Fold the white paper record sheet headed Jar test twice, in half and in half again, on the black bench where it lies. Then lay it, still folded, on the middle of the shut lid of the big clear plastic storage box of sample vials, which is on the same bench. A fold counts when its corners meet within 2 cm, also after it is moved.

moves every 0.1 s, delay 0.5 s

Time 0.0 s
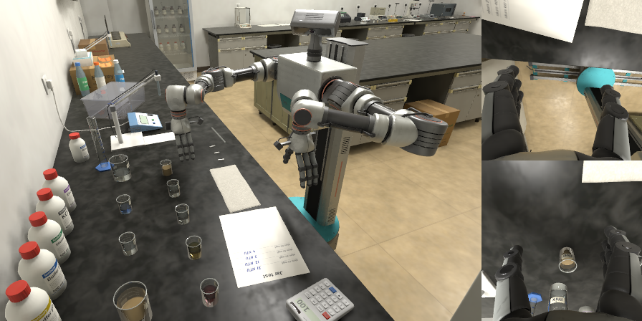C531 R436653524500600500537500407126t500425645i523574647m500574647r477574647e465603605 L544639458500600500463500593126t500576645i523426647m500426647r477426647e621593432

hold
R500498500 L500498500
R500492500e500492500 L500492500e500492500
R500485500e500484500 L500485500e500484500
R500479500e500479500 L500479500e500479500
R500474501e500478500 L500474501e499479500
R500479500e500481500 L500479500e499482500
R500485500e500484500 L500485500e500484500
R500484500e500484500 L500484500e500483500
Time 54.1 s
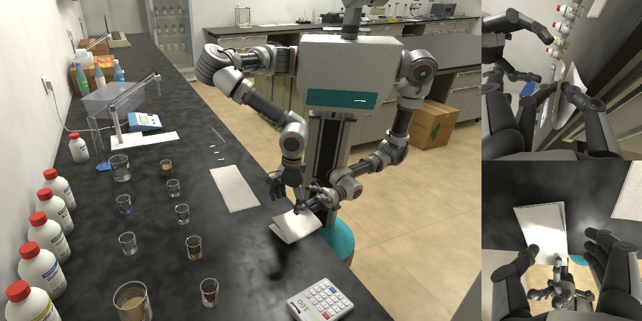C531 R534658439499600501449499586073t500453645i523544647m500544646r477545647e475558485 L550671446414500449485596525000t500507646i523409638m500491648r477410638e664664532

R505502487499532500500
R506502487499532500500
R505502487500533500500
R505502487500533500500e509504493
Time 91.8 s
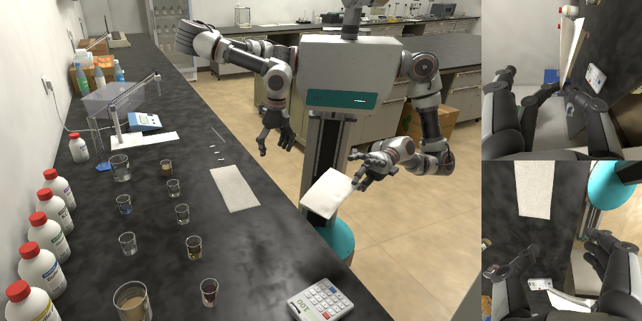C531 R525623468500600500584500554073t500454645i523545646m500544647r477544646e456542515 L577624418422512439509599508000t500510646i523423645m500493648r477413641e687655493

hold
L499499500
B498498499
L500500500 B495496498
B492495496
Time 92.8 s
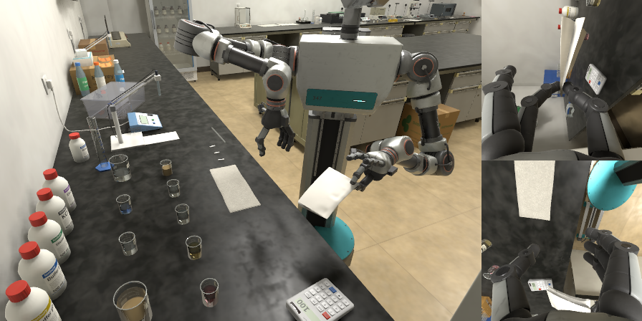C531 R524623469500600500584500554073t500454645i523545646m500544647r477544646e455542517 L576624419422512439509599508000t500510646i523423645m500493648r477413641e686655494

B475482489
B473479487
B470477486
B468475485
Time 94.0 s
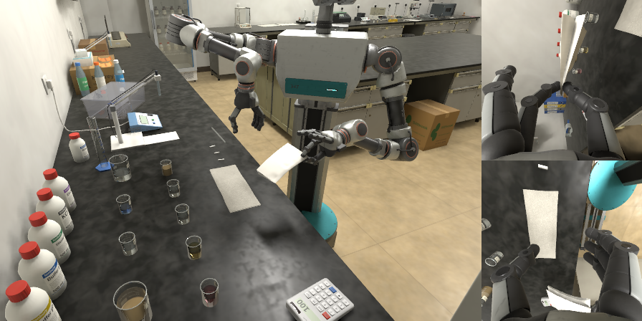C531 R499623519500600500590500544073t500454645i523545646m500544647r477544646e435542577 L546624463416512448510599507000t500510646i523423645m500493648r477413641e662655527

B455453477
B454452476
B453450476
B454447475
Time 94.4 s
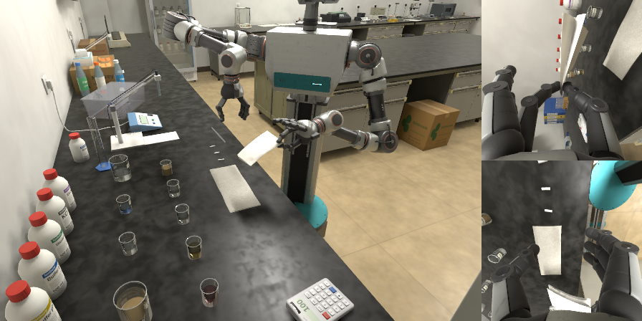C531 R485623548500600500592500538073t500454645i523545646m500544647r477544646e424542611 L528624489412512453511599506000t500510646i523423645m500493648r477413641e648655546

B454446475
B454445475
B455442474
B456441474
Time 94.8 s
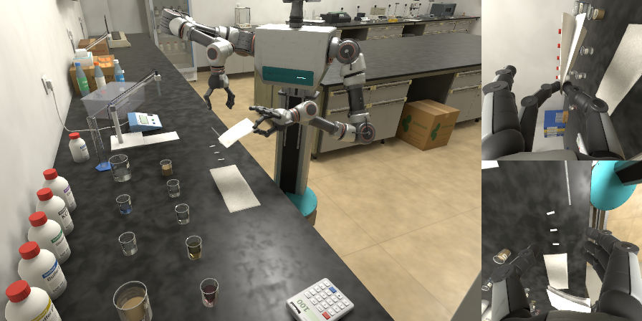C531 R471623577500600500595500532073t500454645i523545646m500544647r477544646e416542639 L510624516410512459511599505000t500510646i523423645m500493648r477413641e635655563

B456440474
B457439474
B459438474
B461437474
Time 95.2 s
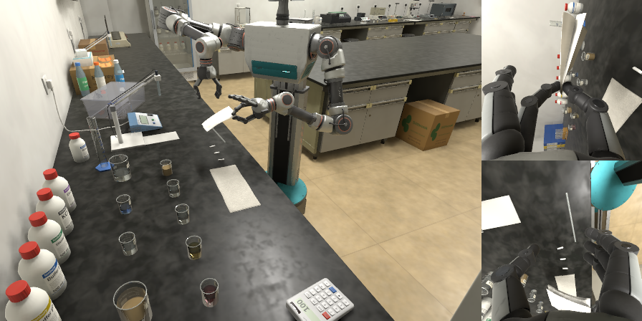C531 R455623615500600500597500525073t500454645i523545646m500544647r477544646e405542681 L489624551407512466511599504000t500510646i523423645m500493648r477413641e617655587

B462437474
B463437474
B465437475
B467438475
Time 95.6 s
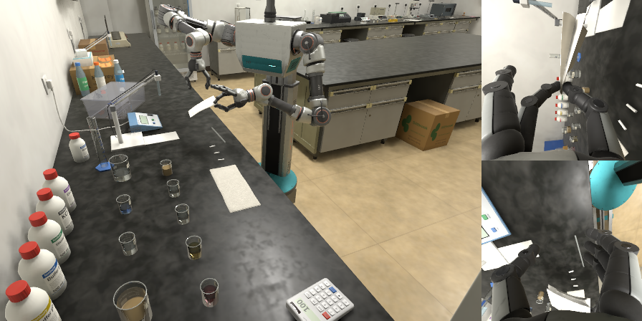C531 R439623654500600500599500517073t500454645i523545646m500544647r477544646e394542724 L468624588404512474512599504000t500510646i523423645m500493648r477413641e598655614

B469438476
B471439476
B473441477
B475442477
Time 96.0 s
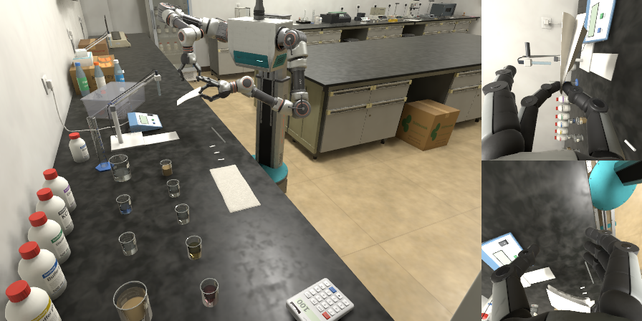C531 R423623694500600500600500509073t500454645i523545646m500544647r477544646e384542767 L446624625402512481512599503000t500510646i523423645m500493648r477413641e578655641

B477443478
B479445479
B480447480
B482450481
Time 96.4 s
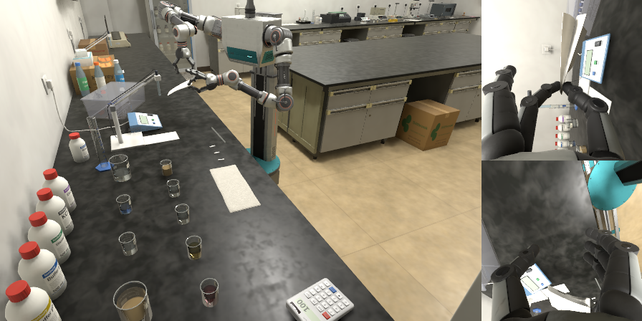C531 R407623736500600500600500500073t500454645i523545646m500544647r477544646e374542817 L425624665401512490512599502000t500510646i523423645m500493648r477413641e556655672

B484452482
B485454482
B487457483
B489460485
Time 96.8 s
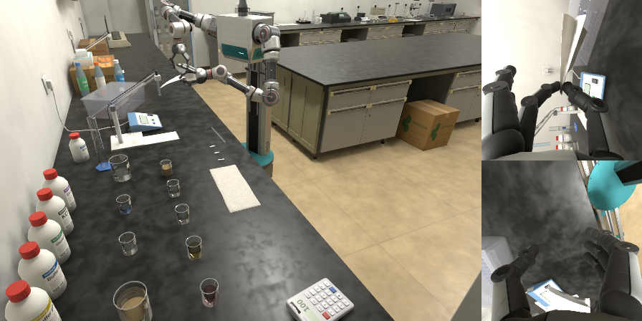C531 R397623765500600500600500494073t500454645i523545646m500544647r477544646e368542843 L410624693401512496512599501000t500510646i523423645m500493648r477413641e543655690

B490463486
B491466487
B492469488
B493473490
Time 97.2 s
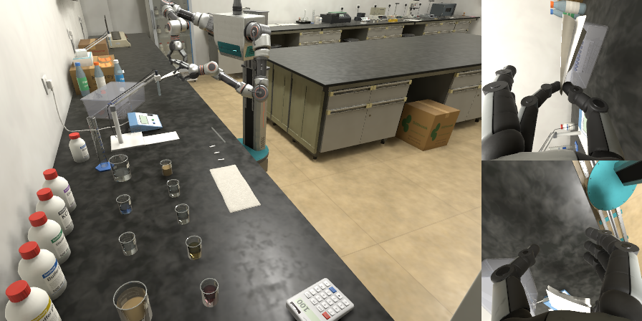C531 R387623793500600500599500489073t500454645i523545646m500544647r477544646e364542873 L396624721401512501512599500000t500510646i523423645m500493648r477413641e529655709

B494476491
B496479492
B497482493
B497486495
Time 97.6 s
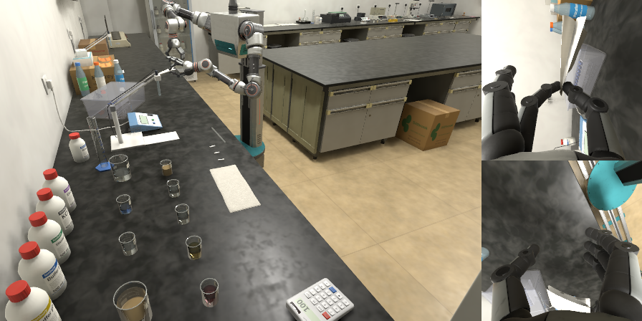C531 R379623817500600500599500484073t500454645i523545646m500544647r477544646e359542899 L385624744401512506512599499000t500510646i523423645m500493648r477413641e516655728

B497490496
B498494497
hold
hold
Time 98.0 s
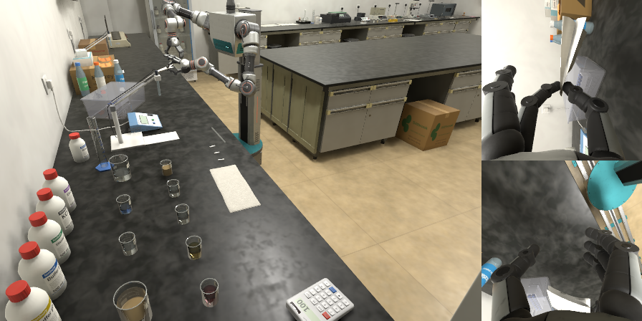C531 R376623828500600500598500481073t500454645i523545646m500544647r477544646e358542909 L380624756401512509512599499000t500510646i523423645m500493648r477413641e511655735

hold
hold
hold
hold
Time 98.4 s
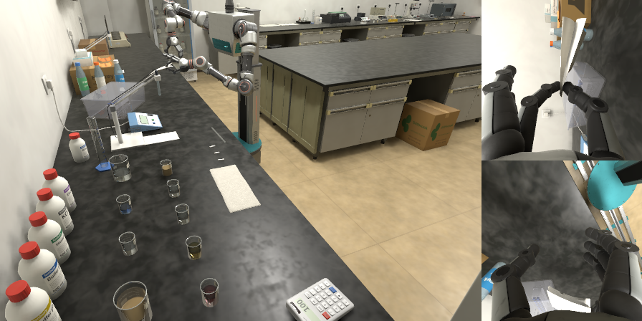C531 R374623835500600500598500480073t500454645i523545646m500544647r477544646e357542916 L377624762401512510512599499000t500510646i523423645m500493648r477413641e508655739

hold
L488492482500496499500
L476485465500492499500
L471486459500490499500
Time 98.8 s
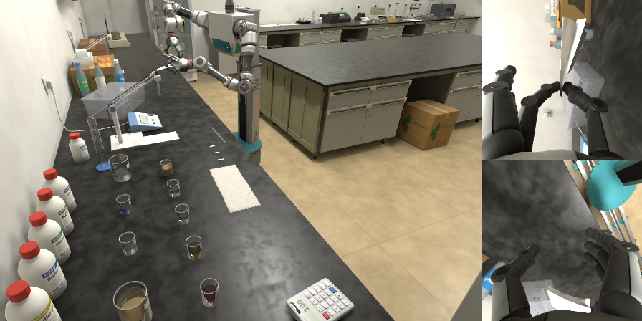C531 R374623834500600500598500480073t500454645i523545646m500544647r477544646e357542916 L377624762401512510512599499000t500510646i523423645m500493648r477413641e508655739

L472489458500490498500
L472491458500490498500
L471494457500489498500
L470498457500489499500
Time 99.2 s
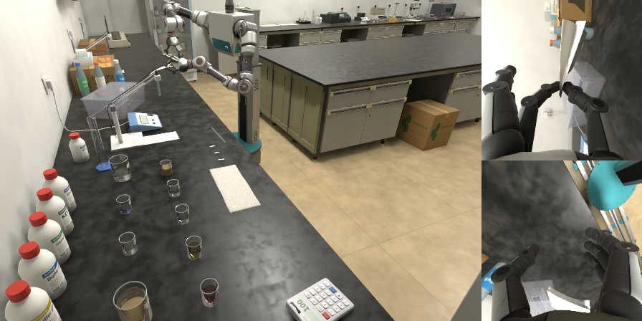C531 R374623835500600500598500480073t500454645i523545646m500544647r477544646e357542916 L375623759401513508513599499000t500510646i523423645m500493648r477413641e505654738

L469501458500490499500
L467503460500491498500
L464505464500492498500e466485500
L461507468500493498500
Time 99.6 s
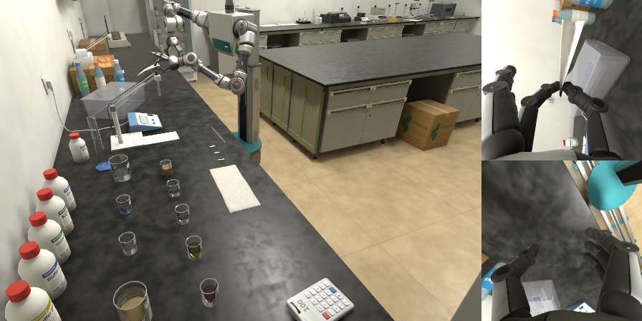C531 R374623835500600500598500480073t500454645i523545646m500544647r477544646e357542916 L362617740401515493515599501000t500510646i523423645m500493648r477413641e492650735

L458510472500495498500
L456515478501497497500
L457519484501499496500
L466520490501500495500
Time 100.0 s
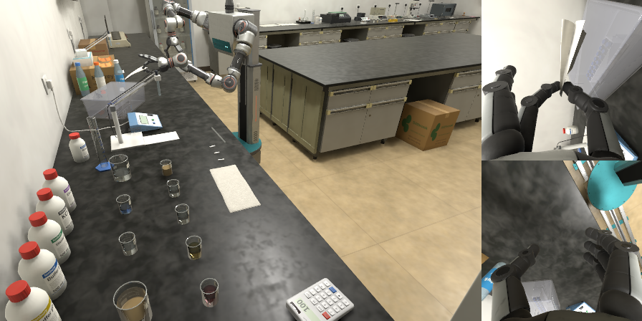C531 R374623835500600500598500480073t500454645i523545646m500544647r477544646e357542916 L347617722404517479517599504000t500510646i523423645m500493648r477413641e479646736

L478520494501500495500
L487521497502500494500
L493522498502500493500
L497515500
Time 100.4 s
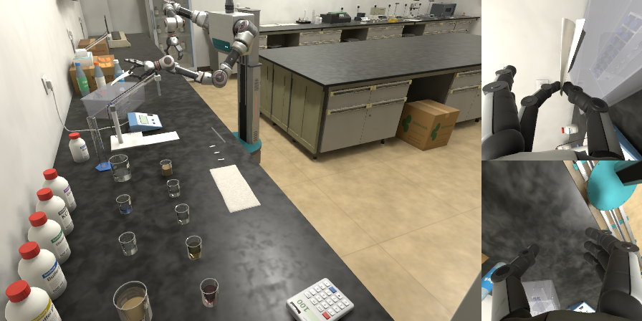C531 R374623835500600500598500480073t500454645i523545646m500544647r477544646e357542916 L329622709406521472520598506000t500510646i523423645m500493648r477413641e462638738

hold
hold
hold
Lm500518492
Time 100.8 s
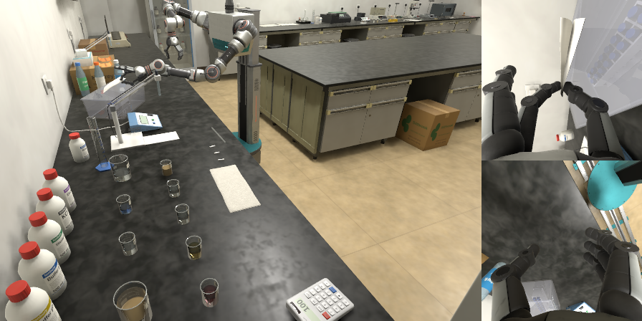C531 R374623835500600500598500480073t500454645i523545646m500544647r477544646e357542916 L318631706408528473527596508000t500510646i523423645m500493648r477413641e452630740

Lt500492496i500494497m500512494r500496497
Lt500501498i500486492m500500497r500490492
Lt500508499i500477485m500491499r500489492
Lt500509499m500489499r500489492
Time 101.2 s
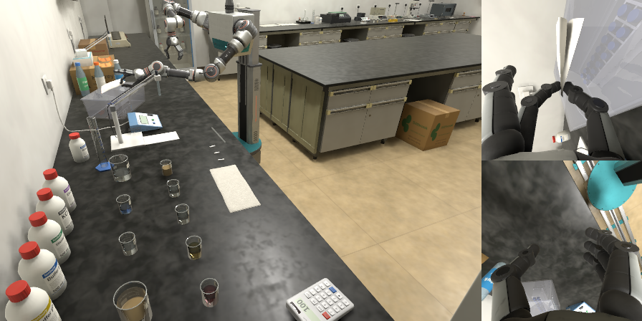C531 R374623835500600500598500480073t500454645i523545646m500544647r477544646e357542916 L317634706409532473531595509000t500510646i523423645m500493648r477413641e451630740

Lt500510500i500488491m500489500r500491493
Lt500505500i500494495m500495500
Lt500502500
L500500499501500499500
L499501499502500493500t500499500
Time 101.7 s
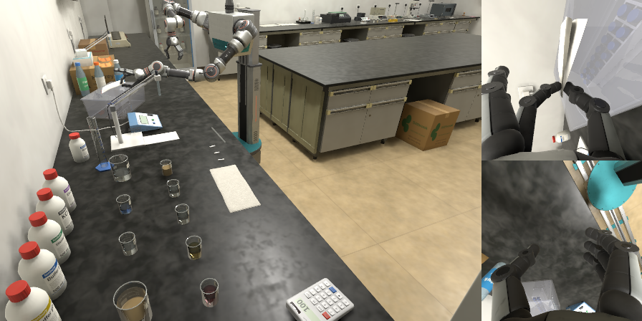C531 R374623835500600500598500480073t500454645i523545646m500544647r477544646e357542916 L317635706409532473531595509002t500511645i523410639m500492646r477406636e451630740

L499503500504500487500
L499504500505500484500
L499504500505500484500
L498504500505500484500
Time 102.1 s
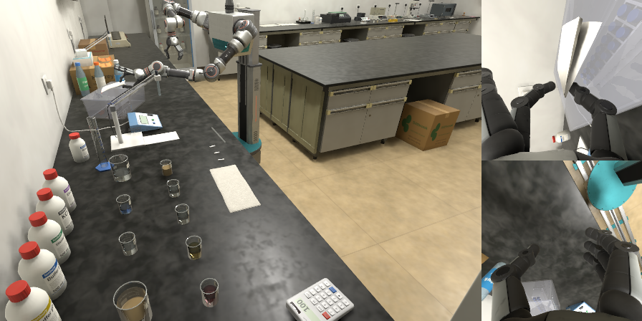C531 R374623835500600500598500480073t500454645i523545646m500544647r477544646e357542916 L317635706409532473531595509020t500520645i523398629m500482646r477398630e451630740

L498504500505500483500
L498504499505500483500
L500504500505500484500
L509501503504500486500
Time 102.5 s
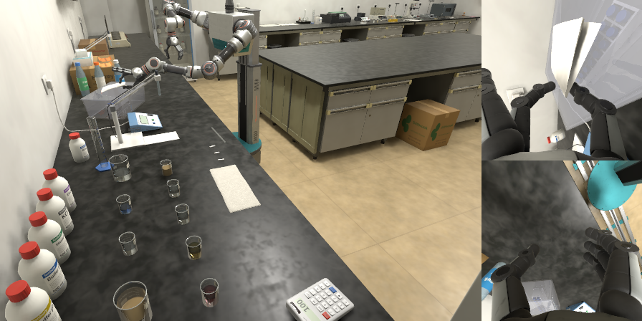C531 R374623835500600500598500480073t500454645i523545646m500544647r477544646e357542916 L317636705416547475545588514019t500519645i523397629m500482646r477397629e448624737

L518498506503500489500
L523498506503500490500
L524498507503500491500
L526490508501500498500e520518484
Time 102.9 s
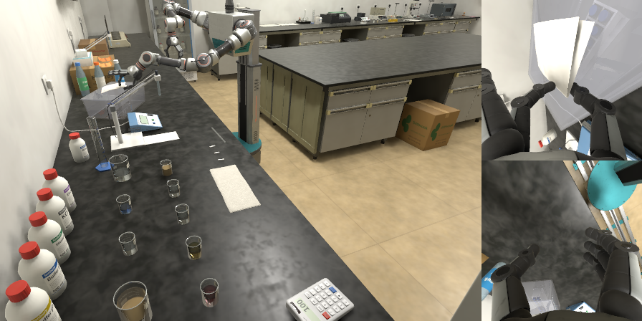C531 R374623835500600500598500480073t500454645i523545646m500544647r477544646e357542916 L316639705430568479566573519019t500519645i523397629m500482646r477397629e439611738

L529479509499499506500
L533474509497500509500
L533472509497500510500
L532472510497500511500
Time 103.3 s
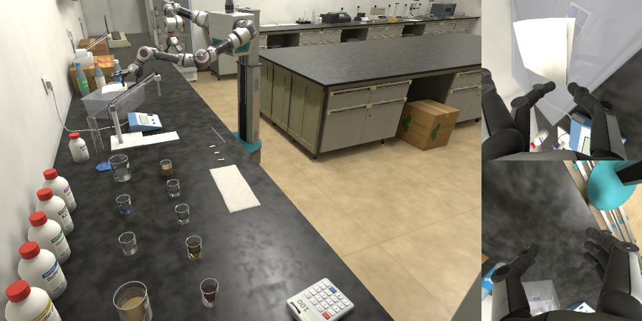C531 R374623834500600500598500480073t500454645i523545646m500544647r477544646e357542916 L325639708445582484579557523019t500519645i523397629m500482646r477397629e438609737

L529474509497500510500
L519484506498500506500
L507494502
hold
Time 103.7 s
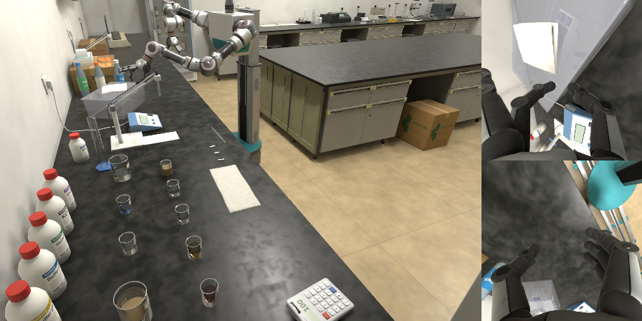C531 R374623835500600500598500480073t500454645i523545646m500544647r477544646e357542916 L336631711440578482575563522019t500519645i523397629m500482646r477397629e449619730

hold
hold
hold
hold
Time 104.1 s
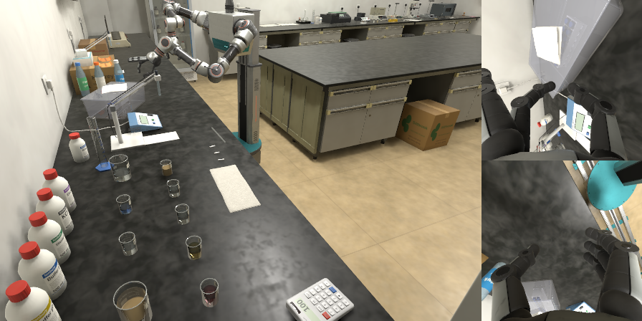C531 R374623835500600500598500480073t500454645i523545646m500544647r477544646e357542916 L348621715430569479566573519019t500519645i523397629m500482646r477397629e460627727

hold
hold
hold
hold
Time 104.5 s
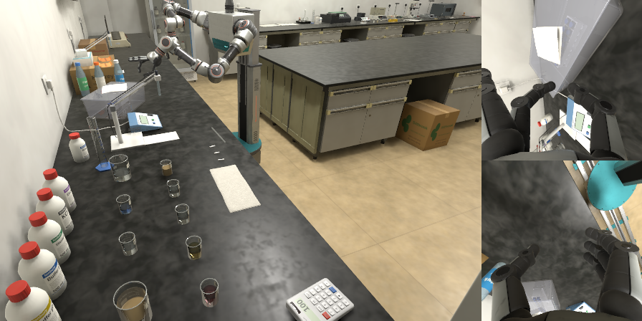C531 R374623835500600500598500480073t500454645i523545646m500544647r477544646e357542916 L348621715430569479566573519019t500519645i523397629m500482646r477397629e460627727

hold
hold
hold
hold
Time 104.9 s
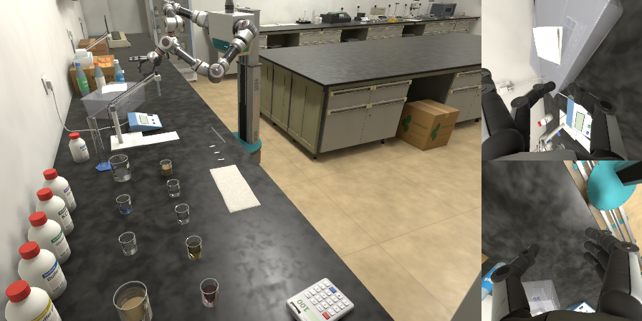C531 R374623835500600500598500480073t500454645i523545646m500544647r477544646e357542916 L348621715430569479566573519019t500519645i523397629m500482646r477397629e460627727

hold
hold
hold
hold
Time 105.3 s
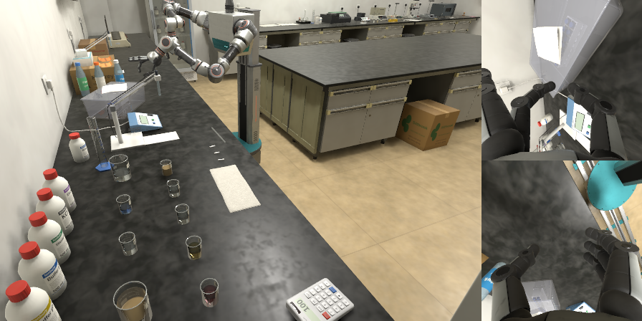C531 R374623835500600500598500480073t500454645i523545646m500544647r477544646e357542916 L348620715430568479566573519019t500519645i523397629m500482646r477397629e460627727

done
